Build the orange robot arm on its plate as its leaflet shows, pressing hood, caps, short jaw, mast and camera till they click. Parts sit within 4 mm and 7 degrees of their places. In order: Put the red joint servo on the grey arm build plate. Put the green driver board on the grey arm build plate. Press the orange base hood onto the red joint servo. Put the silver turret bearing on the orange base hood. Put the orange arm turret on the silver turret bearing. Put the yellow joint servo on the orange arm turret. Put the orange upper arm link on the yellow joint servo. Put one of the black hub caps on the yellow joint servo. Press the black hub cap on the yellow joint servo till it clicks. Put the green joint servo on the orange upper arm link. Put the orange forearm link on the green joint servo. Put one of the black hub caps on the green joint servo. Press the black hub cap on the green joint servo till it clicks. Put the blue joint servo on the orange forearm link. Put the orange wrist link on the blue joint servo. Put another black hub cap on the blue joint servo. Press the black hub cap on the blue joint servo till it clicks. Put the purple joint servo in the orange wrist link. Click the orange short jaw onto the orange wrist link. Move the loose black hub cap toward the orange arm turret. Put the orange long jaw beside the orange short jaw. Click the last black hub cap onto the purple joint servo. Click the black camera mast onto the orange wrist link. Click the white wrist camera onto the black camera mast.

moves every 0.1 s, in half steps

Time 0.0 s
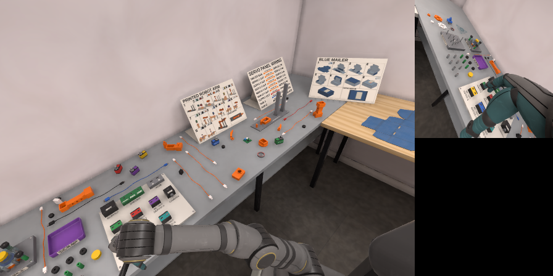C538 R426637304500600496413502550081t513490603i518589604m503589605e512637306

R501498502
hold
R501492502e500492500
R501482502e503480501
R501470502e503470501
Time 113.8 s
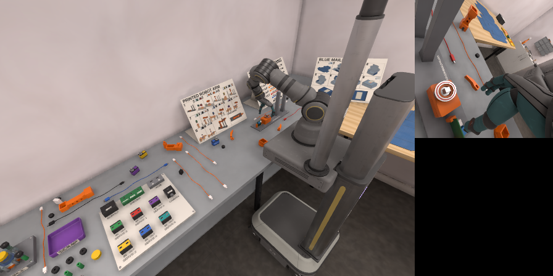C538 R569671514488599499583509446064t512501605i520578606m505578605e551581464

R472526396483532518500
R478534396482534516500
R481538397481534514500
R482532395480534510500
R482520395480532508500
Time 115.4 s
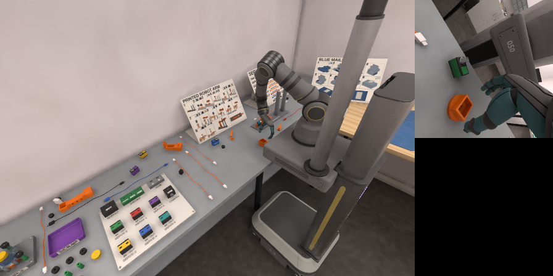C538 R559678474472595485551501414064t512501605i520578606m505578605e553571456

R494550500500498500500
R493556498
R493546498
R496532495
R497522497
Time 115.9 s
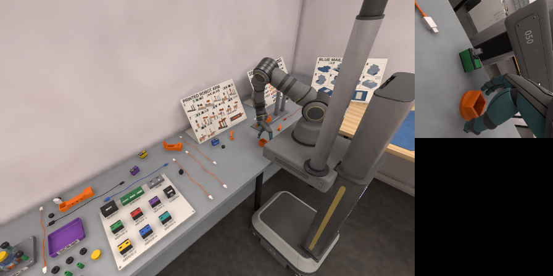C538 R558689473473595485551501414064t512501605i520578606m505578605e550579460

R499514496
hold
hold
hold
Rt500501500i500498500m500497500
Rt500504500i500496500m500495500
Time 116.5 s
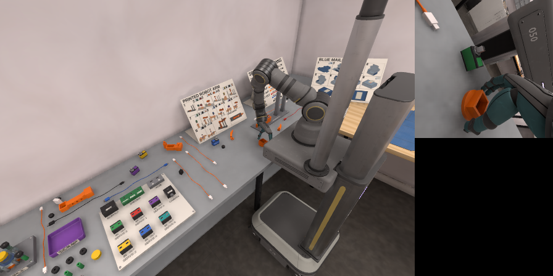C538 R558690472473595485551501414063t512501605i520577605m505577605e549580460

Ri500496500m500495500
Ri500496500m500495500
Rt500503500i500496500m500495500
Rt500503500i500496500m500495500
Rt500503500i500496500m500495500
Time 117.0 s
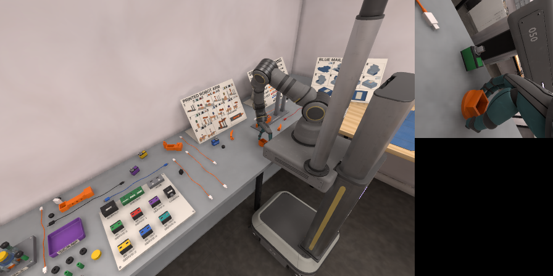C538 R558690472473595485551501414051t513506605i520570605m505569605e549580460

Rt500503500i500495500m500495500
Rt500504500i500495500m500495500
Ri500495500m500495500
Rt500504500i500495500m500495500
Rt500504500i500495500m500495500
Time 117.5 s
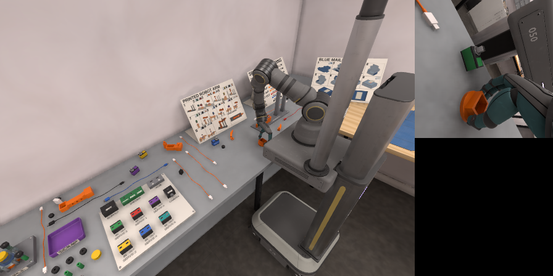C538 R558690472473595485551501414040t513510605i520563606m505562605e549580460

Rt500500499i500494500m501500500
Ri500499500m500499500
Rt500509499i499497499m500496499
Rt501518498i499494498m499492498
Rt502523497i499491498m500490497
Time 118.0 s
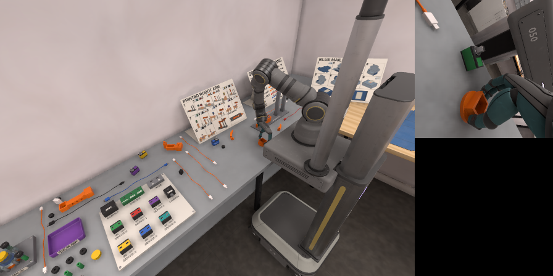C538 R558690472473595485551501414037t513512604i520561605m505561605e549580460

Ri499490498
Rt502522496i499489498m500488497
Rt501521496i499488498
Rm499488496
hold
R501498502
R501488502
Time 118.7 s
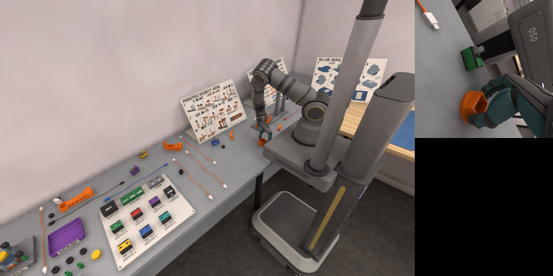C538 R558690472473595485551501414036t513512605i520561606m505560605e549580460

R501474504500498500500
R508466520498496501500
R520464544494494500500
R531460574491492499500
R537454593489490497500
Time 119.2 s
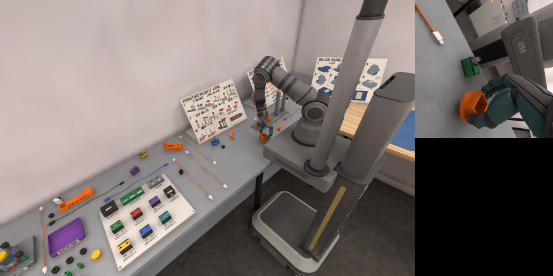C538 R561683479473595482554499416036t513512605i520560606m505560605e552578462

R538452603489488497500
R536454608491488499500
R534462611494490500500
R535470613498494501500
R534482615503496501500
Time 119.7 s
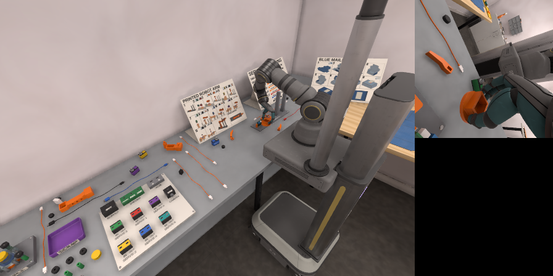C538 R568674500476593474561493421036t513512605i520560606m505560605e558585474

R531490614507498502500
R530498604509500501500
R527504588511502503500
R523508566511502503500
R515508548511502503500
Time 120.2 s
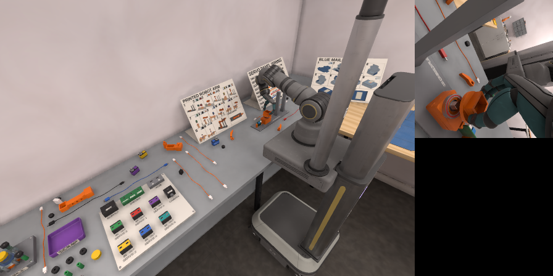C538 R575673524475594478561497421036t513512605i520560606m505560605e567597485

hold
R502502512
R501500502503500501500
hold
hold
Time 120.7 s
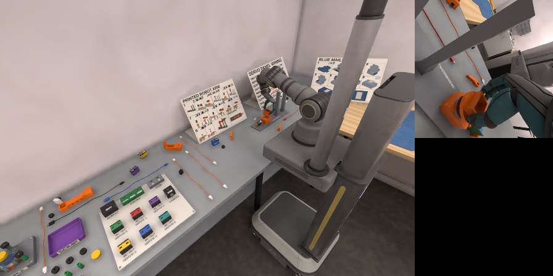C538 R577674528474595482561502420036t513512605i520560606m505560605e569598486

hold
hold
R498502501
R499506503499500498500
R499508503499498498500
R501508502499498498500
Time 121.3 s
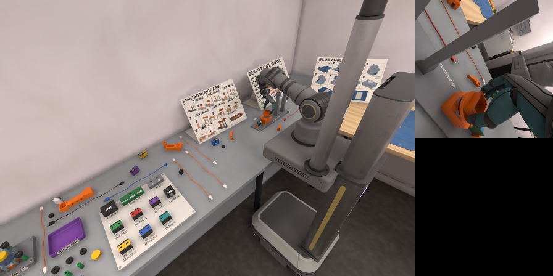C538 R577675529475595482561501421036t513512605i520560606m505560605e569599487

hold
hold
R500500500
R500502500
R500504500
R500506500
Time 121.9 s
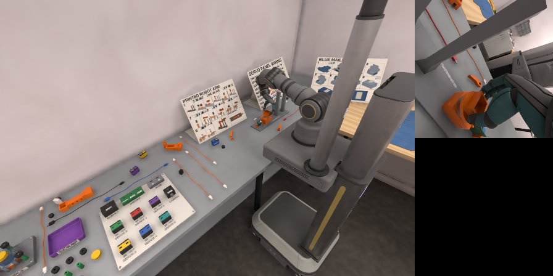C538 R577676529475595482561501421036t513512605i520560606m505560605e569600487

hold
R500504500
R500504500500502500500
R500506500
R500506500
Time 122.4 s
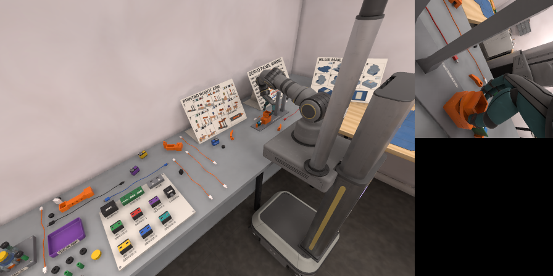C538 R577677529475595482561501421036t513512605i520560606m505560605e569600487

hold
hold
hold
Rt500517497i499492498m500492497
Rt500506499i500497499m500497499
Rt500499500i500501500m500501500
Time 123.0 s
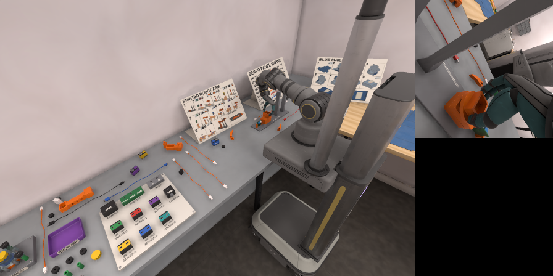C538 R577677529475595482561501421036t513512605i520561606m506560605e569601487

R500500500t500499500i500501500m500501500
Rt500499500i500502500m500502500
Rt500498500i500502500m500502500
Rt500495500i500507500m500507500
Rt500493500i500510500m500510500
Rt500496500
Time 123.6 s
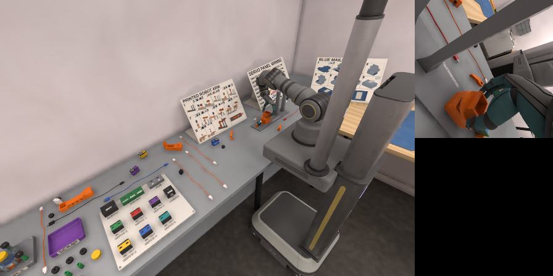C538 R576677529475595482561501421053t512505605i520570606m506570606e569601487

Rt501500500
R502498499t500502500
R505484503
R506468505
R506458506
